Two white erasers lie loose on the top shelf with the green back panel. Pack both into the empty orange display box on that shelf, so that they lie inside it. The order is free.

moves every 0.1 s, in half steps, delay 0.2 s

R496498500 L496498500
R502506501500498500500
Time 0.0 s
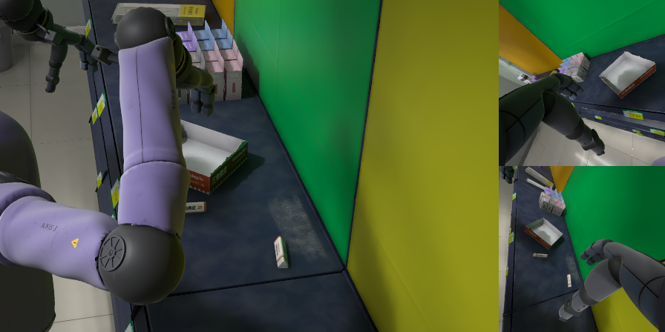C534 R481644499500600499553501585082t517489604i526592607m507592607e474637414 L426666575501600501447501415083t517511604i526408607m507408607e347630595

R509518505500496500500
R522536511500490500500
R535554516501484498500e512538500
R544568520501480498500e497522489
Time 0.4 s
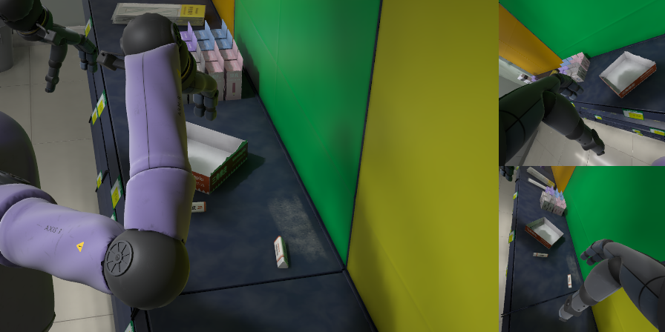C534 R483647500500600499551501586082t517489604i526592607m507592607e476639415 L425666575500600501447501415083t517511604i526408607m507408607e347631595

R548576522501476498500
R549578523501472498500
R551580524501470498500
R553580525501468498500
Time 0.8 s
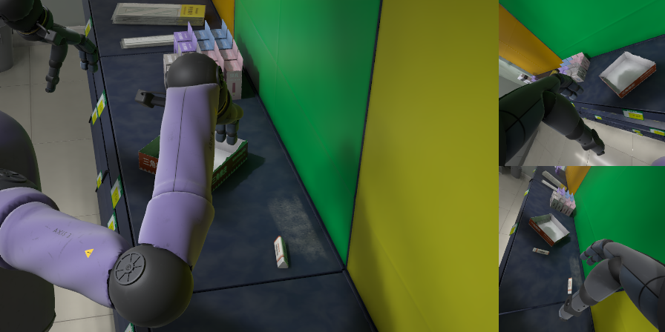C534 R493663505500600499536500593082t517489604i526592607m507592607e476645414 L426666575500600501447501415083t517511604i526408607m507408607e347630595

R551580524501468498500
R549580523503468499500
R548578522503468499500
R548580522501470498500
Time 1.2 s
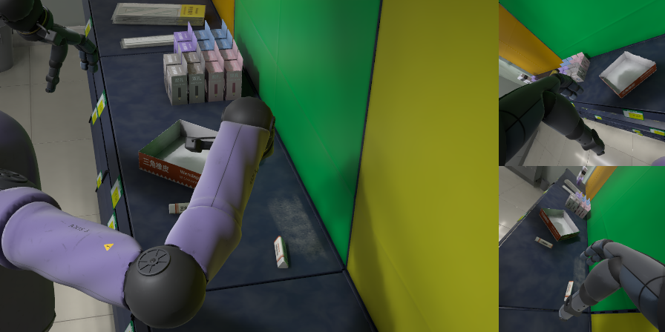C534 R504679509500600500515500599082t517489604i526592607m507592607e480649417 L426667575500600501447501415083t517511604i526408607m507408607e347630595

R545576522501474498500
R538570518501478498500
R533562515501482498500
R525550513501488498500
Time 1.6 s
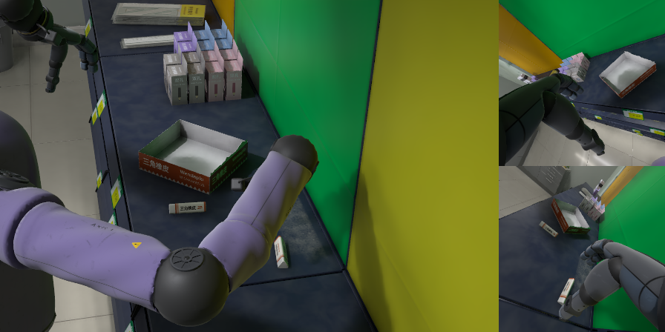C534 R515697514499600501493499600082t517489604i526592607m507592607e486656425 L426666575500600501447501415083t517511604i526408607m507408607e347630595

R515540509501492498500
R510530503
R505520503
R502510501
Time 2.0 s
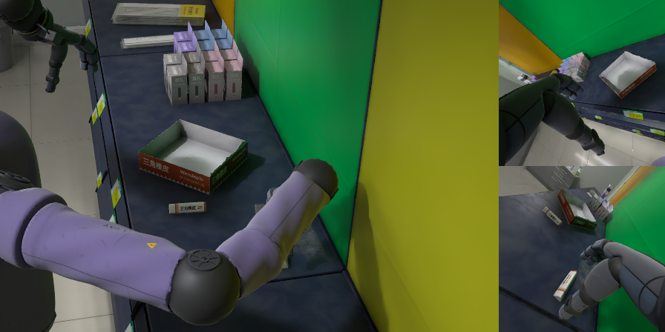C534 R521709517500600502482498598082t517489604i526592607m507592607e490662432 L426666575500600501447501415083t517511604i526408607m507408607e347630595

hold
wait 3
R496496500
R494494499
R494492499
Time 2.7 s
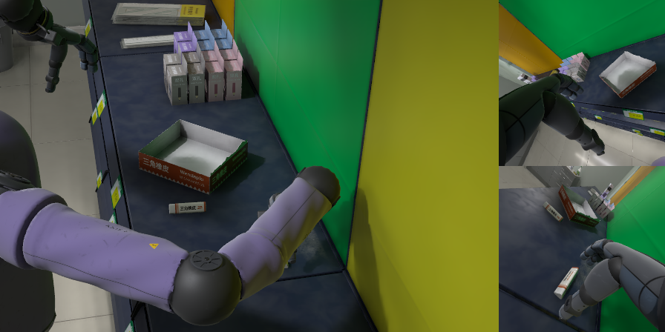C534 R522713518500600502482498598082t517489604i526592607m507592607e490663433 L426666575500600501447501415083t517511604i526408607m507408607e347630595

hold
hold
R493504503500498500500
R491514507
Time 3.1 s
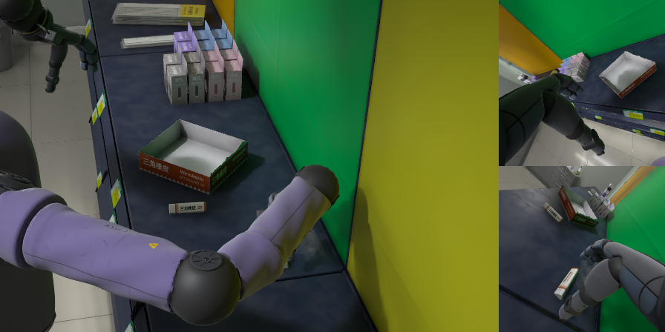C534 R522712518500600502482498598082t517489604i526592607m507592607e490663433 L426666575500600501447501415083t517511604i526408607m507408607e347630595

R491524507498498499500
R492530502498498499500
R493528500
R493520500
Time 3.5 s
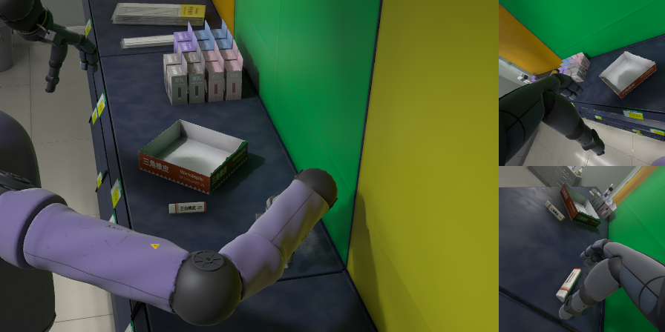C534 R521716519500600502481498598082t517489604i526592607m507592607e491664434 L426666575500600501447501415083t517511604i526408607m507408607e347630595

R494512499
R494508499
hold
hold
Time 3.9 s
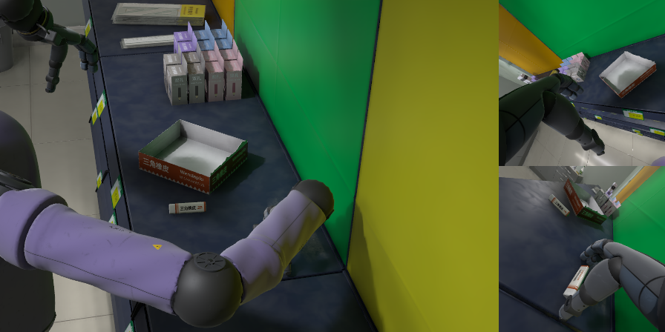C534 R520721519500600501480499598082t517489604i526592607m507592607e491666434 L426666575500600501447501415083t517511604i526408607m507408607e347630595

Rt500505501i500494500m500494500
Rt500511501i500488500m500488500
Ri500488500m500488500
Ri500490500m500490500
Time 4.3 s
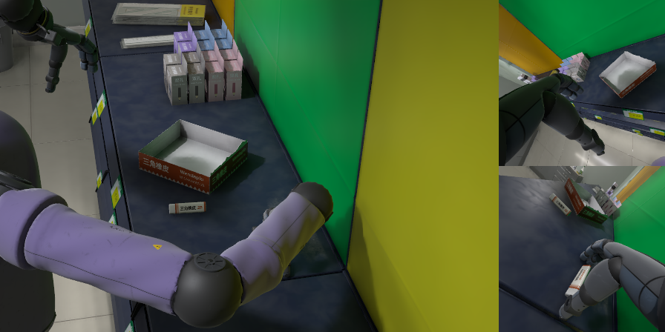C534 R520722519500600501480499598082t517490604i526591607m507591607e491666434 L426666575500600501447501415083t517511604i526408607m507408607e347630595

Rt500505500i500495500m500495500
Ri500499500m500501500
Rt500508501i500497500m500499500
Rt500512501i500494500m500498500
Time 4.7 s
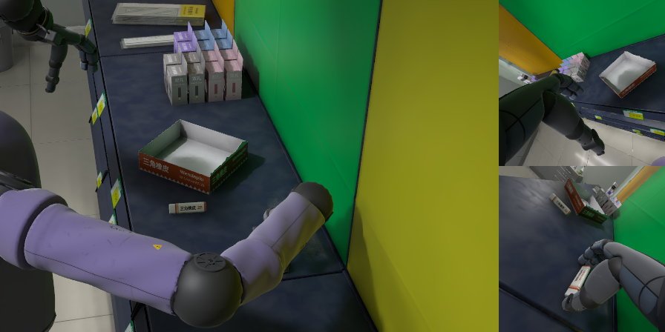C534 R520722519500600501480499598065t517499605i526579607m507579607e491666434 L426666575500600501447501415083t517511604i526408607m507408607e347630595

Rm500497500
Rt499511501i500492500m500495500
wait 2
R496484500
R495468501
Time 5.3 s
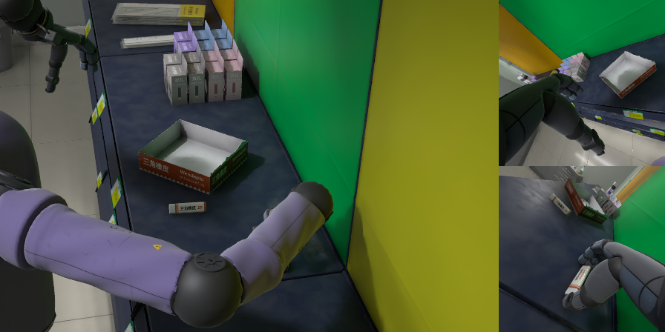C534 R520722519500600501480499598063t518501606i526580607m507580607e491666434 L426666575500600501447501415083t517511604i526408607m507408607e347630595

R492454505500498500500
R487446511500494500500
R476440528500486500500
R466438545500478500500
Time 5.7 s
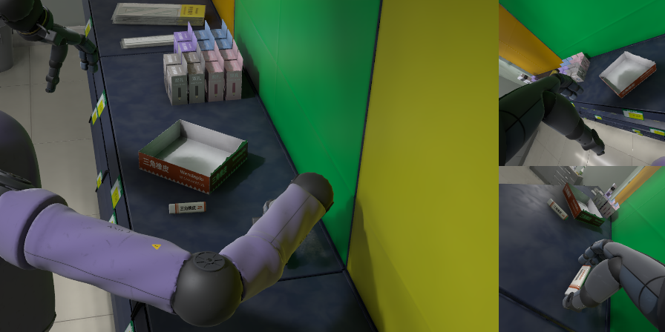C534 R520716520500600501480499598063t517501606i526580607m507580607e491665434 L426666575500600501447501415083t517511604i526408607m507408607e347630595

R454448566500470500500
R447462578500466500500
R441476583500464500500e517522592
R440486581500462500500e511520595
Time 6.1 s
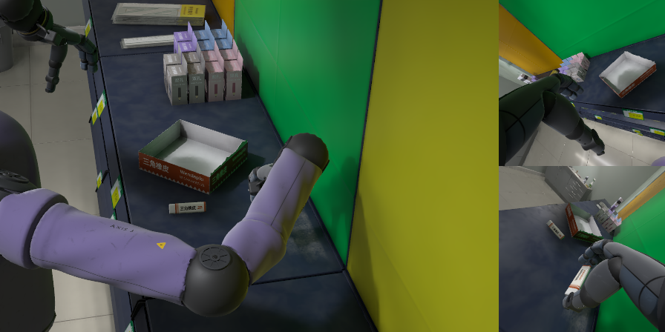C534 R513705529500600501465499594063t517501606i526580607m507580607e493668442 L426666575500600501447501415083t517511604i526408607m507408607e347630595

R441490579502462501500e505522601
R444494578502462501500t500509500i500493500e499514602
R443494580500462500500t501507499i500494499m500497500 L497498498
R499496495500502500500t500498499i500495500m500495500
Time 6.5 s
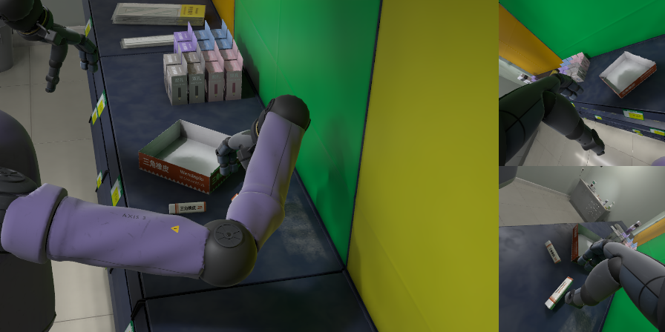C534 R501701547499600501440498580051t517509606i526575607m507575607e496673463 L426666575500600501447501415083t517511604i526408607m507408607e347630595

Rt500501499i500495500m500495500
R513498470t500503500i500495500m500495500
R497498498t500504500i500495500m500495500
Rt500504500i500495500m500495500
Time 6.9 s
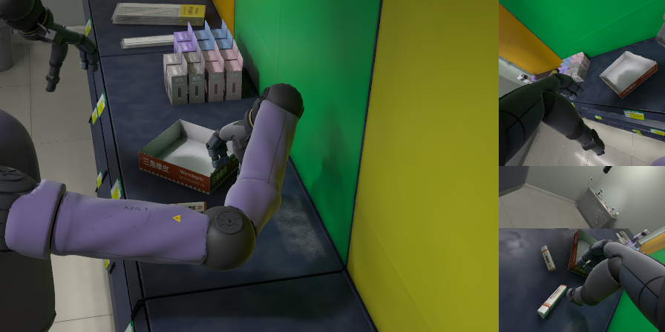C534 R499701552499600501434499575043t517512606i526571607m507571607e496674467 L425667576500600500447500415083t517511604i526408607m507408607e347630595

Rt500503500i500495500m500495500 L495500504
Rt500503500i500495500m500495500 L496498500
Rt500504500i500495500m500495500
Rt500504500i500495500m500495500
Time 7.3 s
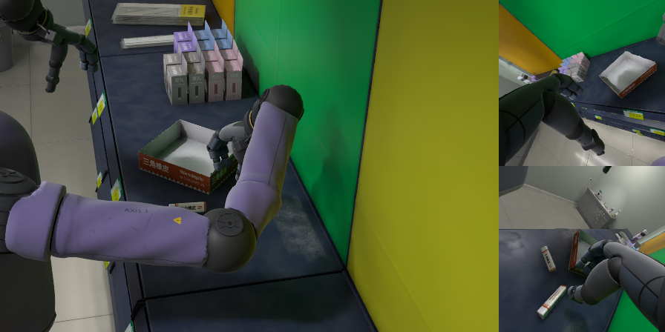C534 R499701552498600501435498576032t517516606i526564607m507564607e496674468 L426667575500600500447501415083t517511604i526408607m507408607e347631595

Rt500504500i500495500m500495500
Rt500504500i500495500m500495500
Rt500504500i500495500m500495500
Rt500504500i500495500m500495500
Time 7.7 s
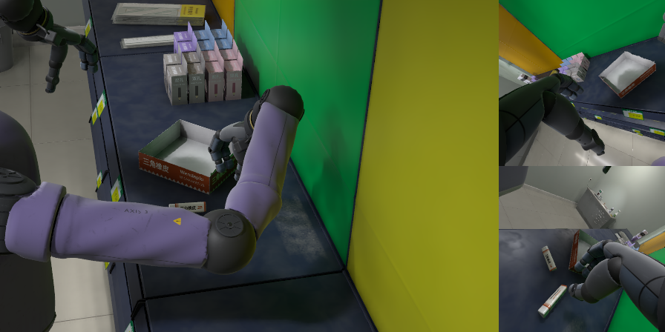C534 R499701551498600501435498576022t517520606i526558607m507558607e496674468 L426667575500600501447501415083t517511604i526408607m507408607e347631595

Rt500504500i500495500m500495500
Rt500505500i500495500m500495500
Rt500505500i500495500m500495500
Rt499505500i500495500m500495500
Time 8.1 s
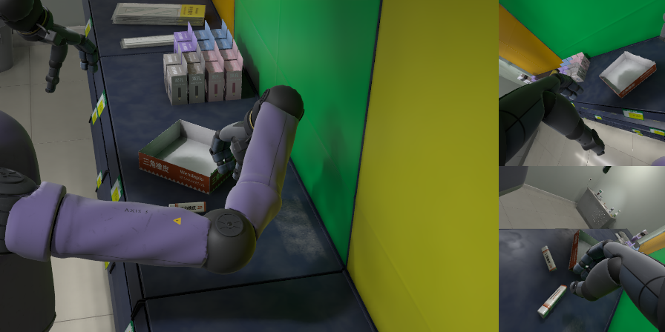C534 R499701552498600501435498576012t517524606i526552607m507552607e496674468 L426667575500600501447501415083t517511604i526408607m507408607e347631595

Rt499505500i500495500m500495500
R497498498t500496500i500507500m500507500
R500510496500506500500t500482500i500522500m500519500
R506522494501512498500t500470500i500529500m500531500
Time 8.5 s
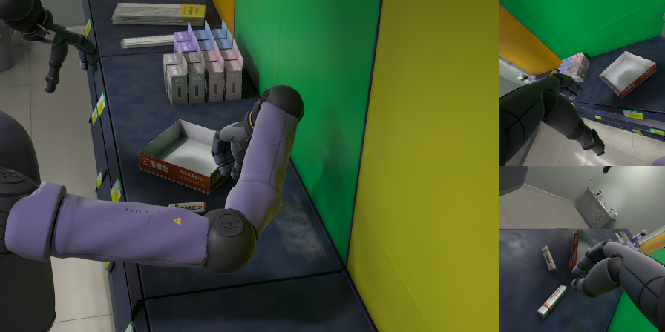C534 R499701551498600501435498576002t517529606i526547607m507547607e496674468 L426667575500600501447501415083t517511604i526408607m507408607e347631595

R511532490501518498500t500467499i500536500m500537500
R513534489500522500500t500475498i500528499
R511530490498516499500t500484498i500518499m500518499
R507522492t500492498
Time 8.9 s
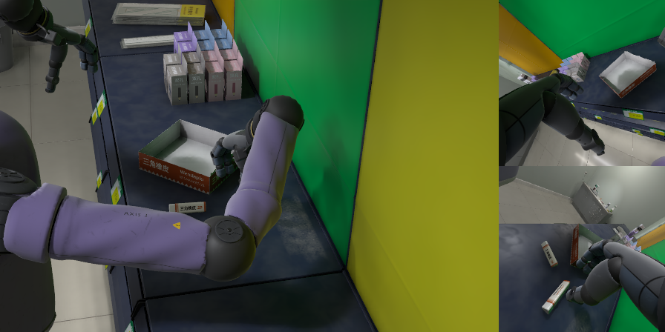C534 R501706550499600502441498581053t517506607i526574607m507574608e496675464 L426667575500600501447501415083t517511604i526408607m507408607e347631595

R503516495t500496499
R502512497
R502506497
hold
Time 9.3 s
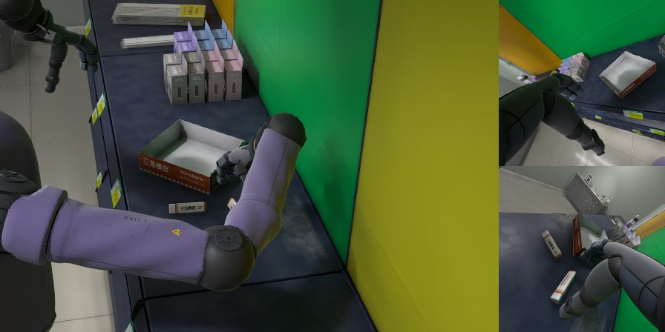C534 R503711549499600501447499585082t517490604i526591607m507591607e495676461 L426667575500600501447501415083t517511604i526408607m507408607e347631595

hold
hold
R494504499
R492514498500498500500
R491524495
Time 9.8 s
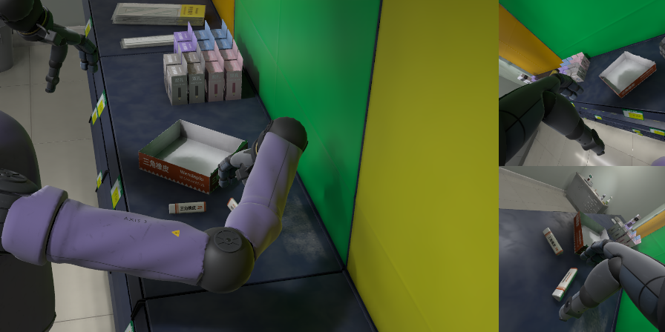C534 R504713549499600501447499585082t517489604i526592607m507592607e495677461 L426667575500600501447501415083t517511604i526408607m507408607e347631595

R491528495502498501500
R492526498
R492520498
R494514499
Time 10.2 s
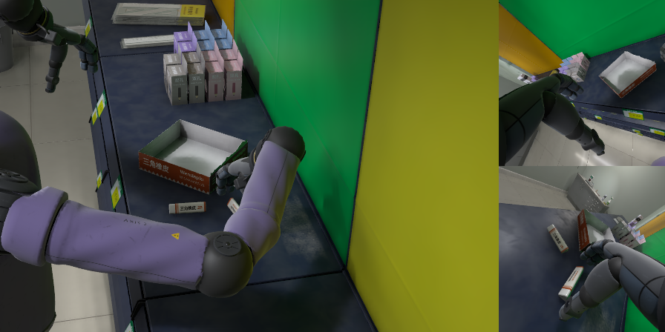C534 R503718548499600502446498584082t517489604i526592607m507592607e495679460 L426667575500600501447501415083t517511604i526408607m507408607e347631595

R495508497
hold
hold
Rt501510502i500494500m500494500
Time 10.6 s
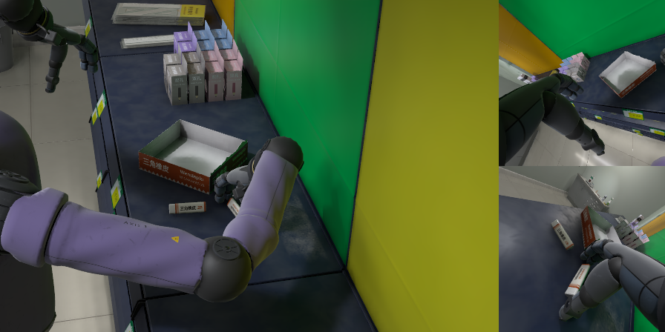C534 R502722548499600502446498584082t516489604i526592607m507592607e494680460 L426667575500600501447501415083t517511604i526408607m507408607e347631595

Ri500488500m500488500
Ri500488500m500488500
Rt500507501i500490500m500490500
Rt500506500i500495500m500495500
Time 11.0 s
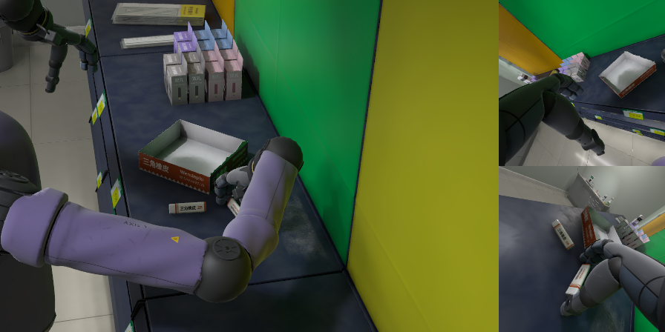C534 R502722547499600502446498584075t517494605i526584607m507584607e494680460 L426666575500600501447501415083t517511604i526408607m507408607e347631595

Ri500497500m500497500
Rt500503501i500499500m500500499
Rt500506502i500497500m500498500
Rt500510502i500494500m500497500
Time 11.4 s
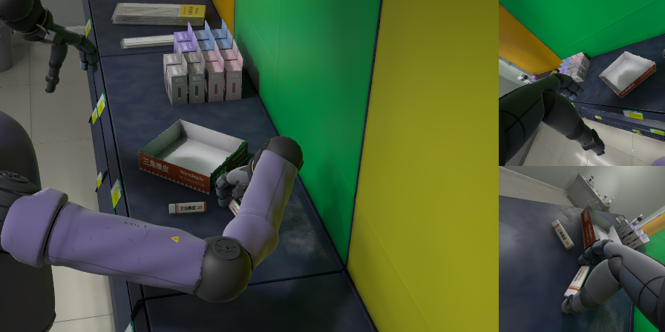C534 R502722547499600502446498584066t517497605i526578607m507578607e494680460 L426667575500600501447501415083t517511604i526408607m507408607e347631595

Rt500512501i500493500
Rm500497500
R497500501
R495490501t500512501i500493500m500497500
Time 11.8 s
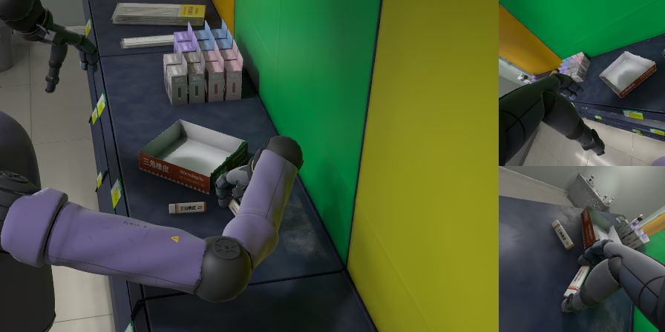C534 R502722547499600502446498584065t517497606i526577607m507577607e494680460 L425667575500600501447501415083t517511604i526408607m507408607e347631595

R495478501m500496500
R495462501501498498500
R491452504501496498500
R487442511500490500500
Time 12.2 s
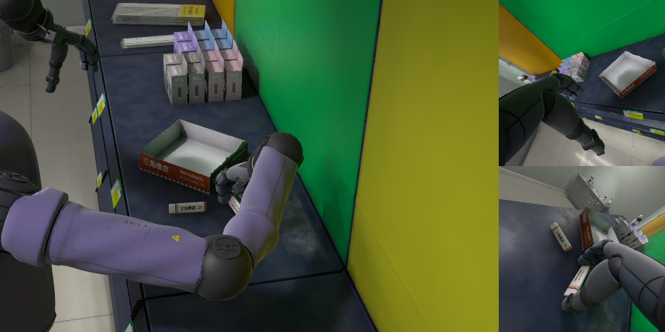C534 R502720548499600502445498584063t517498606i526577607m507577607e494679460 L426667575500600500447501415083t517511604i526408607m507408607e347631595

R480436521500484500500e504484540
R469436540500476500500e502482562
R457442556500468500500
R448460567500466500500
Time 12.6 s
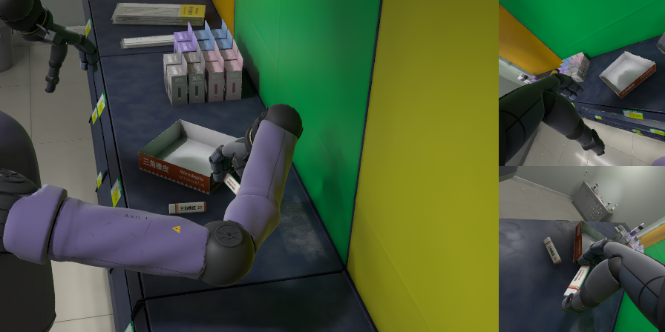C534 R499707552499600502438498578063t517498606i526577607m507577607e495676464 L426666575500600501447501415083t517511604i526408607m507408607e347630595

R444476574500466500500
R443492575501466498500
R444500574501466498500
R448506567500472500500
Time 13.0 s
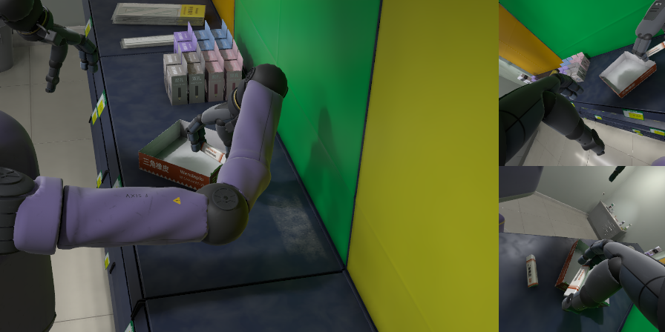C534 R489700567499600501420498560063t517498606i526577607m507577607e493674484 L426667575500600501447501415083t517511604i526408607m507408607e347631595

R456512558500480500500
R468518542501486498500
R476522528501492498500
R485520514
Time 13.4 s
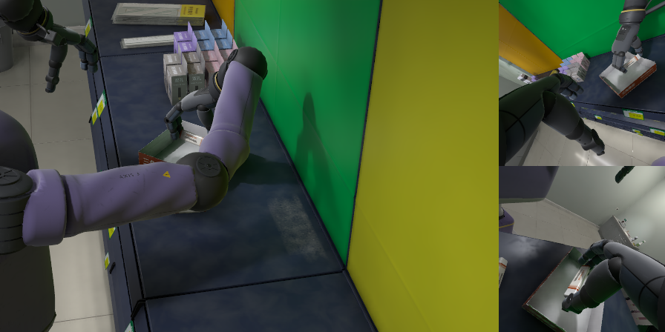C534 R480702580498600501411498545063t517498606i526577607m507577607e486673503 L425667575500600501447501415083t517511604i526408607m507408607e347630595

R492518505
R496510500
hold
hold
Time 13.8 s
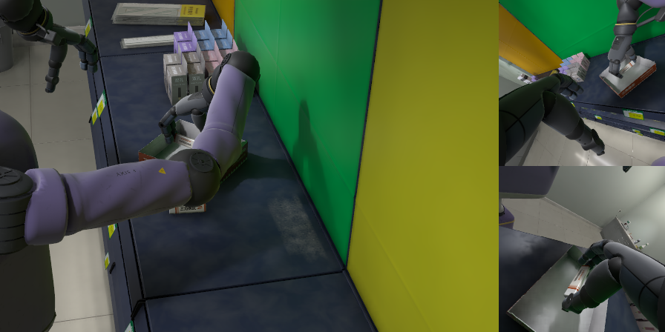C534 R477707584499600501409498541063t517498606i526577607m507577607e483675507 L425667575500600501447501415083t517511604i526408607m507408607e347630595

R498496499
hold
hold
R497510498
R497524498
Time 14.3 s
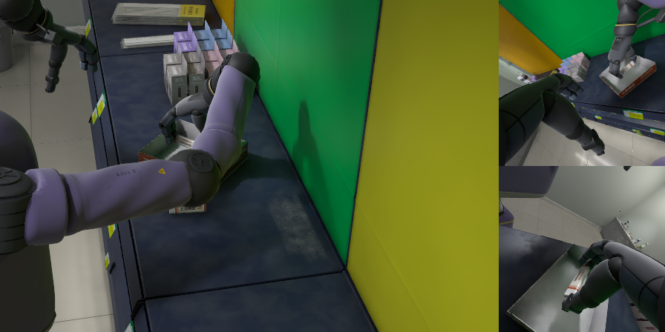C534 R477707584499600501409498541063t517498606i526577607m507577607e482675508 L425667575500600501447501415083t517511604i526408607m507408607e347630595

R497536498e496510502
R497542498
R497538498500500500500t498511501
R497532498t499508501i500494500m500497500
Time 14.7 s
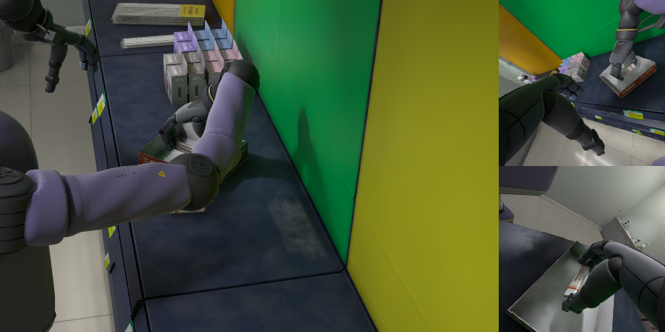C534 R477713584499600501409498541063t517498606i526577607m507577607e482677507 L425666575500600501447501415083t517511604i526408607m507408607e347630595

R497520498t500503500i500498500m500499500
R497512498t500499500i500501500m500501500
R497504498t500497500i500503500m500503500
Rt500496500i500505500m500505500
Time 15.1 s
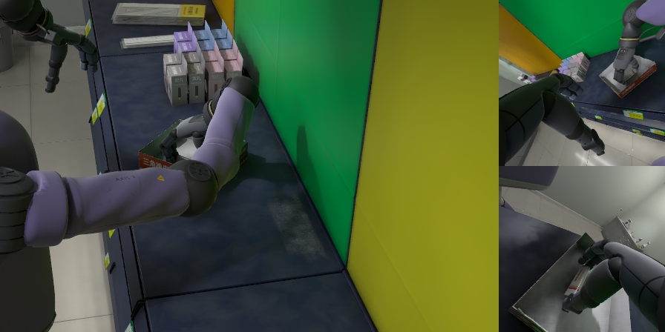C534 R477720584499600501409498541064t517498606i526577607m507577607e481680507 L425667575500600501447501415083t517511604i526408607m507408607e347630595

Rt500493499i500510500m500511500
Rt500493498m500509500
Rt500494498
Rt500498500m500502500
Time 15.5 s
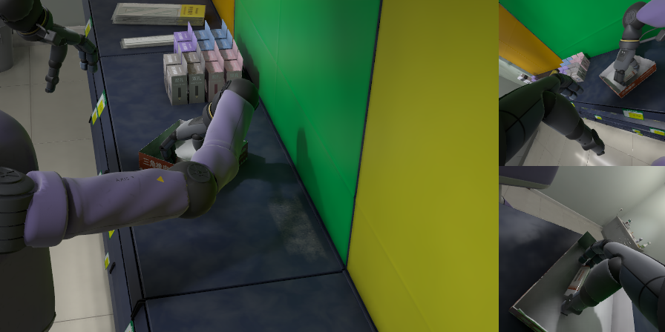C534 R477721584499600501409498541074t517493605i526583607m507583607e481680507 L425667575500600501447501415083t517511604i526408607m507408607e347630595

R497494498t500502501
R497480498
R496462495t500503501
R497450489
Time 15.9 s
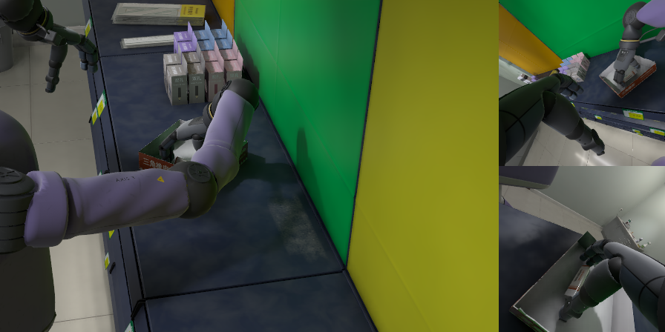C534 R477721584499600501409498541082t517489604i526589607m507589607e481680507 L426667575500600501447501415083t517511604i526408607m507408607e347630595

R498444480500498500500
R497446470503492499500
R498452461505486499500t500498499i500503500m500503500
R500462442508476498500
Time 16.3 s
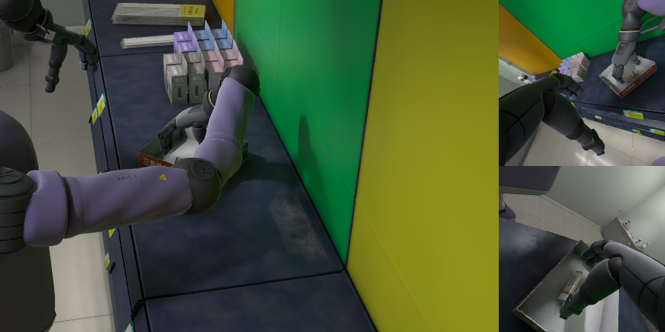C534 R477713583499600501409498541082t517491605i526589607m507589607e483677505 L425667575500600500447501415083t517511604i526408607m507408607e347630595

R500472426510470499500e528496445
R500486418513466498500
R502496419513466498500t500499500
R501510424512468500500
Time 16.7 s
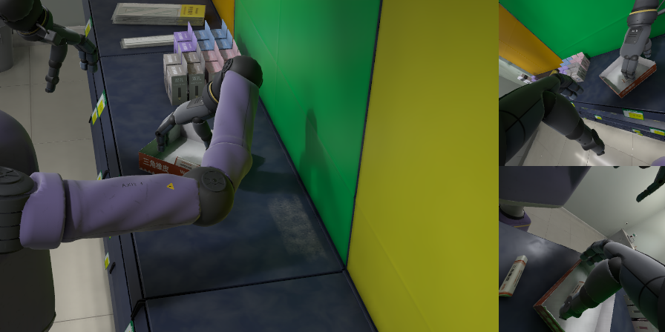C534 R478704571499600507403497525082t517490604i526591607m507591607e489676495 L425667575500600500447501415083t517511604i526408607m507408607e347630595

R501522433509472501500
R498530452506482501500
R498530473503490502500
R497526489
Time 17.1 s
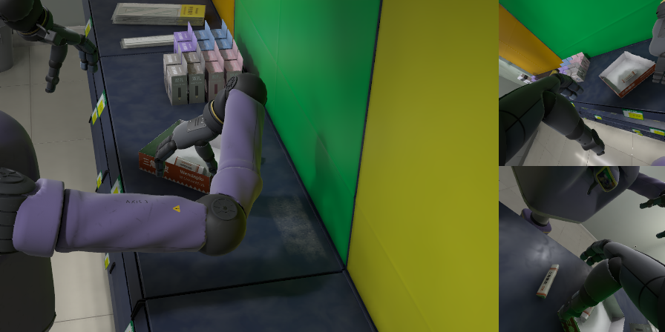C534 R479706554497599516400497501082t517489604i526591607m507591607e493679481 L426666575500600501447501415083t517511604i526408607m507408607e347630595

R498518496
R497508498
R497502498
hold
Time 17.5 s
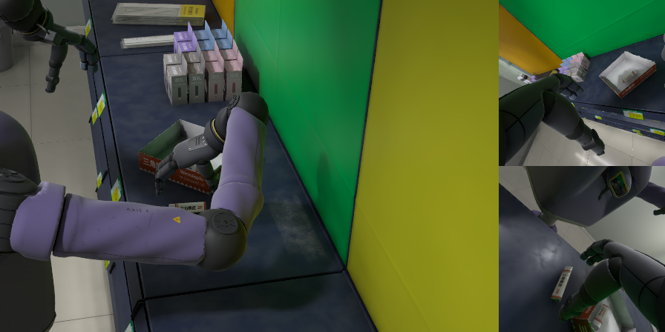C534 R479712551495598517400496497082t517489604i526591607m507591607e493681477 L426667575500600501447501415083t517511604i526408607m507408607e347631595

hold
R496504500
R495514501499500497500
R493524503
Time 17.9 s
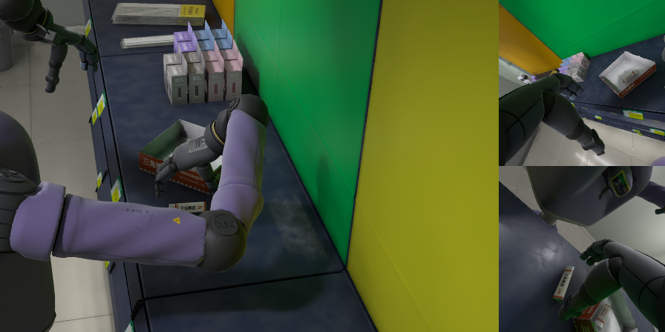C534 R479713551495598517400496497082t517489604i526591607m507591607e493682477 L426667575500600501447501415083t517511604i526408607m507408607e347630595

R494528506
R495526504
R496522502
R497514501
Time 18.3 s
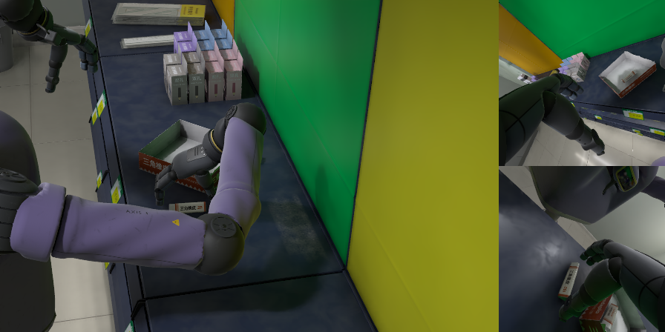C534 R478718552496599517400497497082t517489604i526591607m507591607e492684478 L426667575500600501447501415083t517511604i526408607m507408607e347630595

R497508501
hold
hold
Rt500505502i500495500m500495500
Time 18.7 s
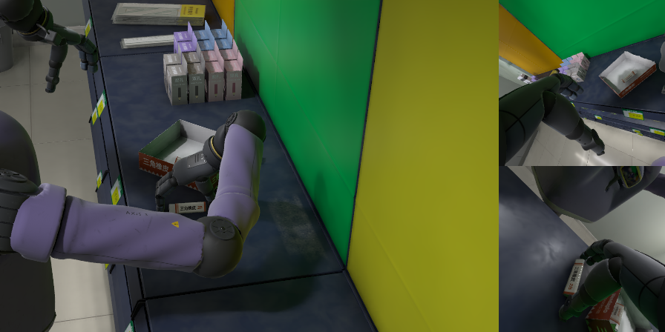C534 R478722552496599517400497497082t517489604i526591607m507591607e492685478 L426667575500600501447501415083t517511604i526408607m507408607e347630595

Rt500512502i500488500m500488500
hold
Rt500512501i500489500m500489500
Rt500505501i500499500m500501500
Rt501508501i500498500m500501500
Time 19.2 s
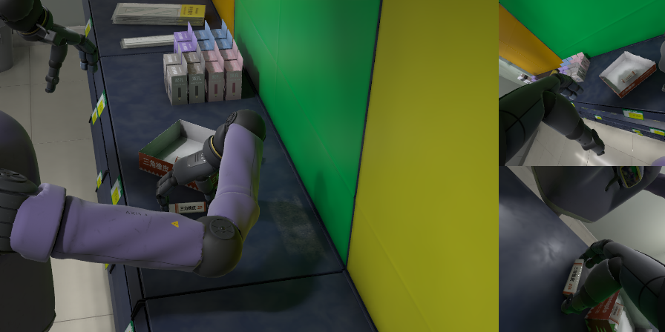C534 R478721552496599517400497497069t516497606i526581607m507581607e492685478 L426666575500600501447501415083t517511604i526408607m507408607e347630595

Rt501511501i500496500m500499500
Ri500494500
R494500499i500494500
R494496499t502510501i500494500m500498500
R496486500i500493500
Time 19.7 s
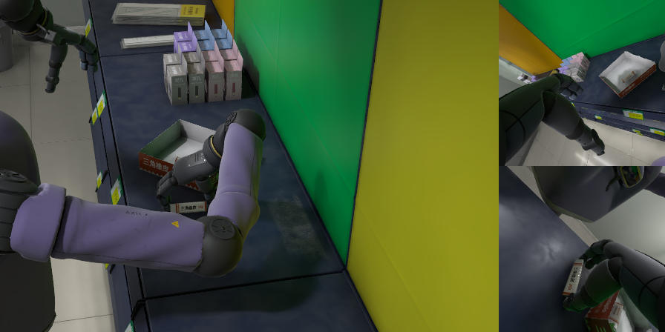C534 R479721552497599517400497497065t516500606i526580607m507580607e492685478 L426667575500600501447501415083t517511604i526408607m507408607e347631595

R496476500t502509500
R496462502500504500500t501509500
R498450508500508500500e505478508
R499440518500514500500e505472515
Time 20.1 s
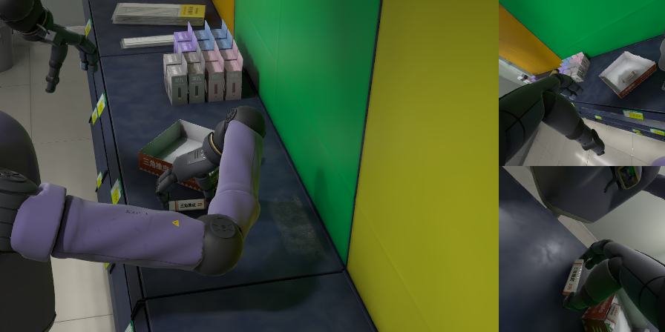C534 R478719552496599517400497497064t516501606i526580607m507580607e492684479 L426667575500600500447501415083t517511604i526408607m507408607e347631595

R499436529499524502500
R500442547501532503500
R502454559502536501500
R504470568500538500500
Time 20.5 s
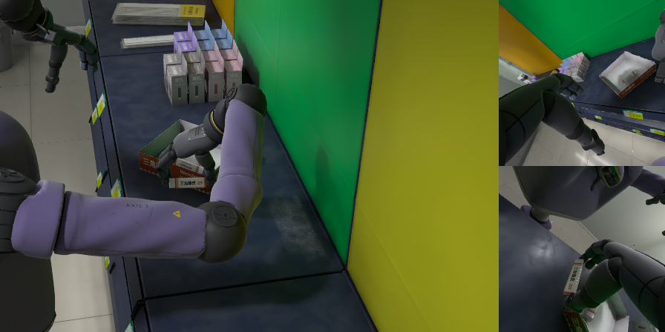C534 R479708556498599517400496508063t516501606i526580607m507580607e493679481 L426666575500600501447501415083t517511604i526408607m507408607e347630595

R503486572500538500500
R502498574500536500500
R501504575500536500500
R502508574501534498500
